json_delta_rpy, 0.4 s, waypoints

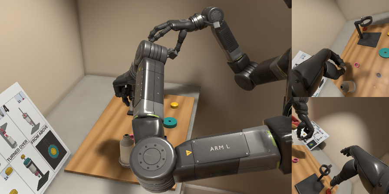R 537 -246 282, 45 37 -82, 63 51 58, 96, tips 15 -12 123, 21 106 124, 4 106 125, -13 107 122, -28 104 102. L 534 53 197, 0 0 -100, -91 42 0, 7, tips 15 -34 124, 24 -54 126, 6 -58 125, -10 -41 60, -21 -40 54. Base. Camera 153 815 700, 35 -80 -49, -92 -40 -1

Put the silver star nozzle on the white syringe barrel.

{"right": {"position": {"x": 0.0, "y": -0.1, "z": 0.0}, "thumb": {"thumb_x": -0.1, "thumb_y": 0.0, "thumb_z": 0.0}}, "left": {"position": {"x": -9.1, "y": 38.9, "z": 4.9}, "rotation": {"roll": 0.0, "pitch": 0.2, "yaw": -0.1}, "grip": 0.00, "thumb": {"thumb_x": -0.1, "thumb_y": -5.3, "thumb_z": -1.1}, "index": {"index_x": -0.8, "index_y": 3.1, "index_z": -1.1}, "middle": {"middle_x": -0.1, "middle_y": 3.5, "middle_z": -1.5}, "ring": {"ring_x": -0.1, "ring_y": 0.5, "ring_z": 0.7}, "little": {"little_x": 0.6, "little_y": -0.2, "little_z": 0.7}}, "base": {"forward": -0.1, "left": -0.2, "turn_left": 0.0}}
